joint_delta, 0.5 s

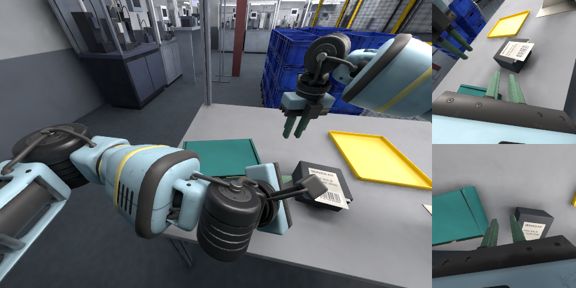R joints 131 38 -83 85 -84 103 -135, 575 -232 166, 0 0 -100, 6 -100 0, 26. L joints 120 9 -91 125 29 -66 31, 409 -163 143, 52 -71 -47, -78 -16 -61, 19. Torso joints 324. Base. Head 0 41. Camera 224 0 432, 75 0 -66, 0 -100 0

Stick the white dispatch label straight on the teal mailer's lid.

R499500500499500499500500 L490434372451196604372505 B500500500
